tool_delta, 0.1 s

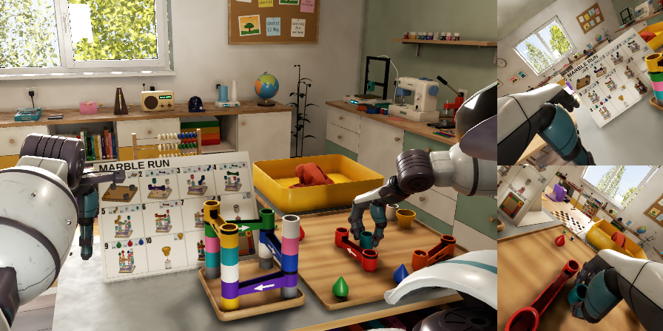R 334 557 1150, 0 100 0, -50 0 87, 33, tips 21 31 153, 34 84 155, 9 84 155. L -328 399 853, -5 98 20, 24 21 -95, 119, tips 22 14 152, 30 -130 154, 6 -130 154. Camera 604, 0 29 96, 100 -1 0

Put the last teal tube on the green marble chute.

R500500500500500500484t500505499i499496500m500496499 L500500500
